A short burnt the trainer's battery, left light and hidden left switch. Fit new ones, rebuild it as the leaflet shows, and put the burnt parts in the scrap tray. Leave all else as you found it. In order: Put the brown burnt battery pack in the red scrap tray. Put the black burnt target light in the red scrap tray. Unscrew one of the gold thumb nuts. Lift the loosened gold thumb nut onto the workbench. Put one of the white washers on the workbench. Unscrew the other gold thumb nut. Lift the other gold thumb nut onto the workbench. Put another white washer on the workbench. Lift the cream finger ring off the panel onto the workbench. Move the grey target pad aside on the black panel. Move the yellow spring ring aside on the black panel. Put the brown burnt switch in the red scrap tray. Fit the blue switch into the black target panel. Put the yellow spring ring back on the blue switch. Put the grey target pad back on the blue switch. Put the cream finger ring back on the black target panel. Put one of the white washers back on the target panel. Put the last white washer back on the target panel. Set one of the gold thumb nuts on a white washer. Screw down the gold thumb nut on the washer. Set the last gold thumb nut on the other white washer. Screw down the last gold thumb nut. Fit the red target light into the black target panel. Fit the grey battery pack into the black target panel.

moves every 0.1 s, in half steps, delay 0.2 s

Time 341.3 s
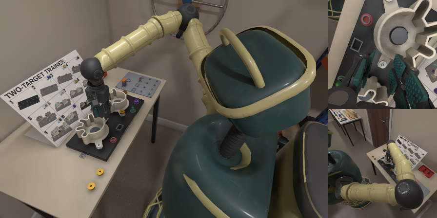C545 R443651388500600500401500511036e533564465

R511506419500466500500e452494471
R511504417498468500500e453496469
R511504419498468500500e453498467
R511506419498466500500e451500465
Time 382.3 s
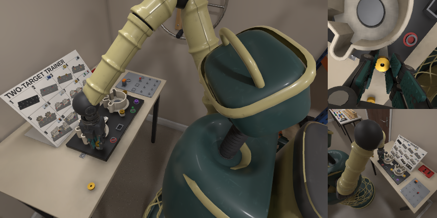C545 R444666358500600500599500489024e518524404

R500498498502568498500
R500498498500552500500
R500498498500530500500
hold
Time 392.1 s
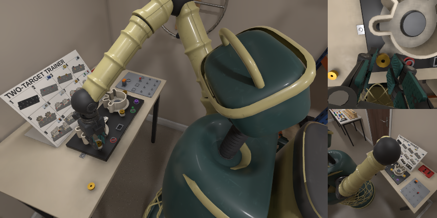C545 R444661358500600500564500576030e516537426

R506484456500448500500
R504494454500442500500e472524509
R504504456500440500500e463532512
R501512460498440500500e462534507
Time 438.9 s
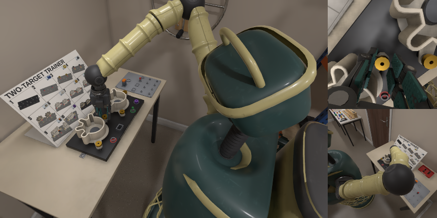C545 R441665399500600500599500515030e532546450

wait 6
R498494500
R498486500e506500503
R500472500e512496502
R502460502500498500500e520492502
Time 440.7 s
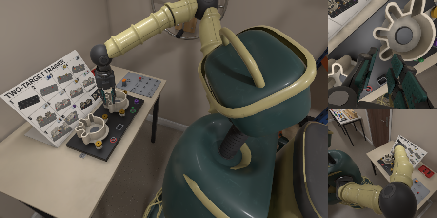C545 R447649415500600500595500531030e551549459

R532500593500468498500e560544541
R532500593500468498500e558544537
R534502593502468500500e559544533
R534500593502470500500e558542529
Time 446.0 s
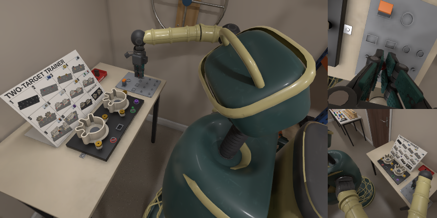C545 R477657479500600501531499595008e597585483

R499476402e484470489
R493486401e474466487
R491496401e466466488
R487500400e460464487
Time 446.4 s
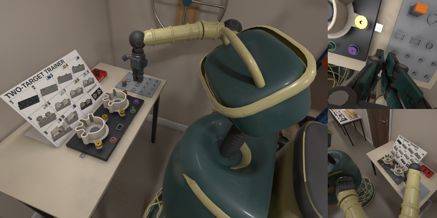C545 R477650458500600501531499595008e595579481

R485500400e454462484
R483502400e446462482
R479502401e441460479
R475506402e431458476
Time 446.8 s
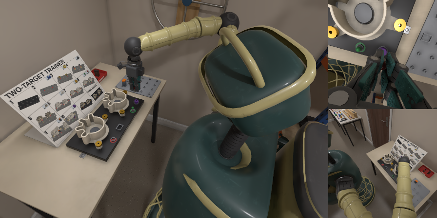C545 R475650436500600501531499595008e586570477

R471510401e424460472
R469512401e420462467
R471510401e419464463
R471510403e418466461
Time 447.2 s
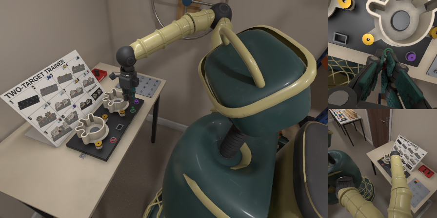C545 R470651415500600501531499595008e570560471

R471510403e416468457
R471512403e415470452
R472514408e417476451
R475520422e428486459
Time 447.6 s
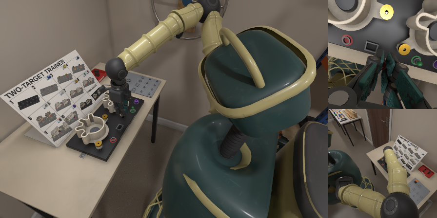C545 R464653393500600501531499595008e552552462

R480528442e441494469
R484530454e448498474
R487530461e455502478
R492528476e468504486
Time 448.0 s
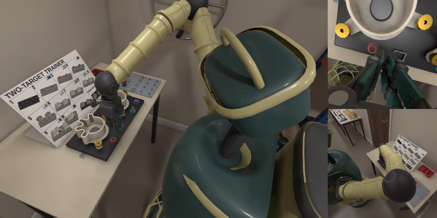C545 R459658377500600501531499595008e535547452

R497526493e482508497
R500524500e487508502
R500524500e488508500
R498518500e490504498
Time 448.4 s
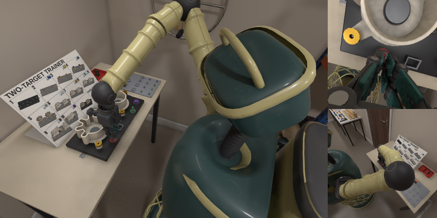C545 R457664371500600500531500595008e528548449

R500510500e494502499
R500504500e498502500
Re500502500
hold
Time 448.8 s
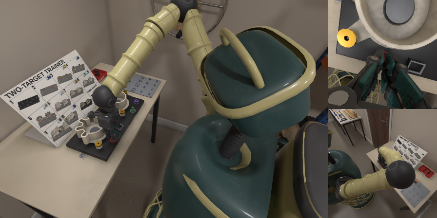C545 R457668371500600500531500595008e526549449

hold
hold
R500502500
R500506500
R500506500
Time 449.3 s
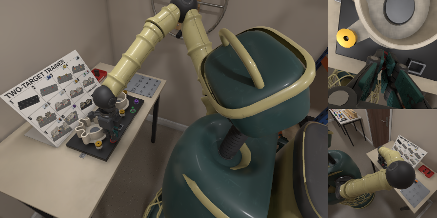C545 R457668371500600500531500595008e526550449

R500506500
R500506498
R500508498
R500508500
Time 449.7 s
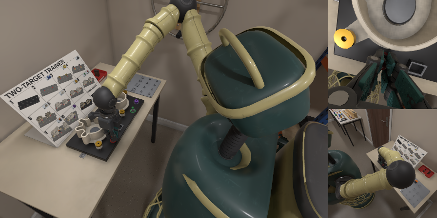C545 R457670371500600500531500595008e525550449

R500506500
R500510498
R500506498
R500502500
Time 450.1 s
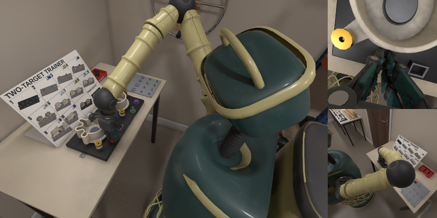C545 R457671371500600500531500595008e524550448

hold
hold
R500504498
R500508498
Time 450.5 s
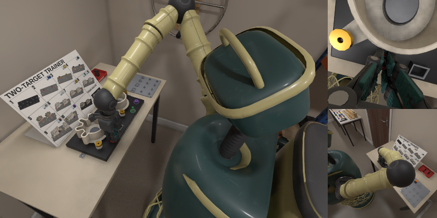C545 R457672372500600500531500595008e524550448

R500510498
R500514498
R500518498
R500520498
Re489512506
hold
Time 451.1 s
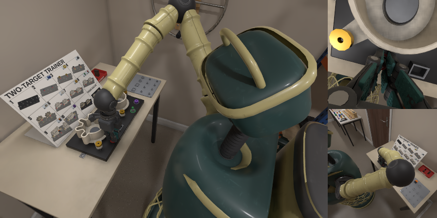C545 R457672371500600500531500595008e523550448

hold
hold
R500516500
R500510500
R500506500
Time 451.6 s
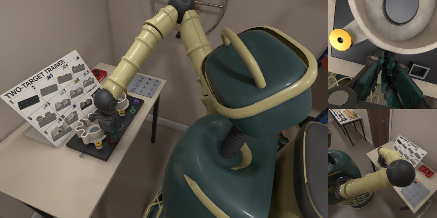C545 R457672371500600500531500595008e523550448

R500502498
R500500498
R500498498
hold
R500496498
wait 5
R500496498500500500517
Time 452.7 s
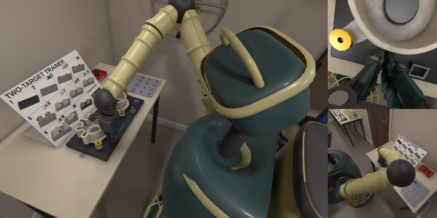C545 R457672372500600500531500595008e524550448

hold
hold
hold
hold
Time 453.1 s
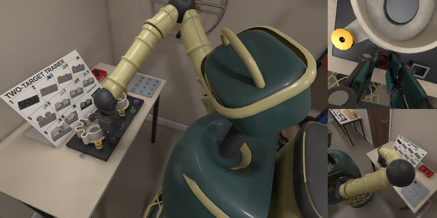C545 R457671371499600500531500595025e524550448

hold
R500494500
R500488500
R500478500
R500470500500500500503e517496507
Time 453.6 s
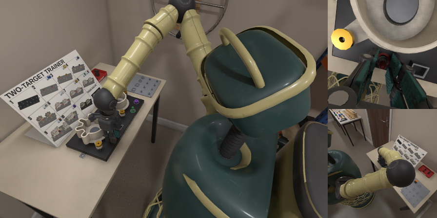C545 R457671371500600500531500595025e524550448

R504456511500502500500e532494514
R506444523500506500500e548488515
R505442540500514500500e558490518
R505450554500520498505e563494523
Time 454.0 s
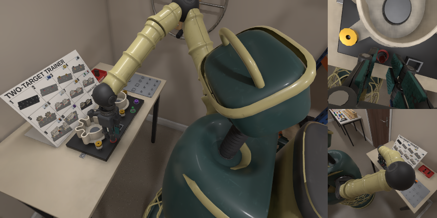C545 R457664372500600500532500595028e529548450

R504460568500526498500e563498525
R502468578500530500500e563502525
R500480579500532500500e555504522
R496490579502532498500e544506518
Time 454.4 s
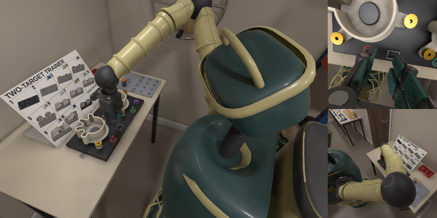C545 R458653384500600500545500589033e543547455

R492496578502532498500e536508517
R492498578502532500500e532508516
R493500576502534500500e530506514
R493500576502534500500e527506511
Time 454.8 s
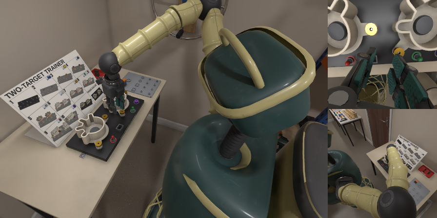C545 R457650402500600500566500575033e554549460

R492500578500532500500e525508510
R492500578500532500500e523508510
R492500578502534500500e519508509
R492500578502534500500e517506507
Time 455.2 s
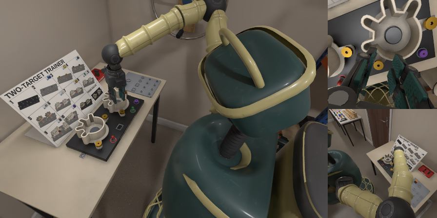C545 R456650421500600499584501554033e562552464

R492498578502532498500e515506507
R492498578502532498500e511508506
R493500576502532500500e511506506
R493500576502532500500e509504506
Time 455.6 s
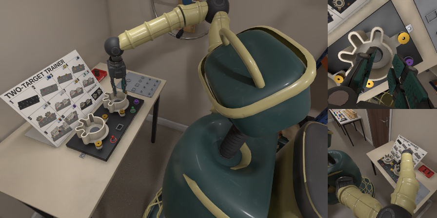C545 R454650437500600499594500533033e564553466

R493500576502534500500e505504505
R493502576502534500500e503506505
R495508574502530500500e501508506
R497516573500528500500e499512508
